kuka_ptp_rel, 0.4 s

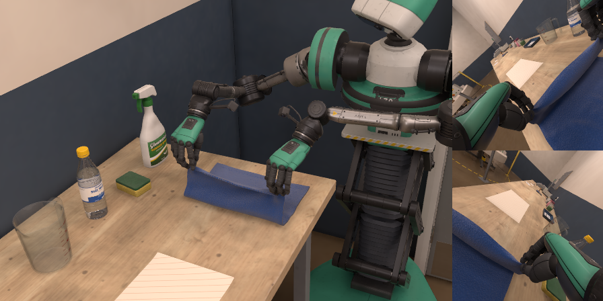R joints 2 60 21 110 58 -69 8, 494 -454 109, 16 -1 -99, 99 -1 16, 0, tips 15 34 124, 22 48 125, 4 48 125, -13 47 122, -27 49 110. L joints 93 3 -90 89 43 -70 74, 504 -185 107, 16 -9 -98, -92 35 -18, 0, tips 17 -41 123, 21 -57 126, 4 -56 125, -12 -51 122, -27 -53 109. Torso joints 277. Camera 1518 254 859, -75 -43 -50, -47 88 -6

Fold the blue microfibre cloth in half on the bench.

R: PTP_REL {A1 -18.97, A2 -19.17, A3 20.42, A4 16.38, A5 -1.49, A6 1.84, A7 -9.62}
L: PTP_REL {A1 -1.15, A2 1.44, A3 -5.01, A4 16.80, A5 -12.28, A6 -9.34, A7 14.18}
L: GRIP(0.0)
SET_torso({t1 -0.8})
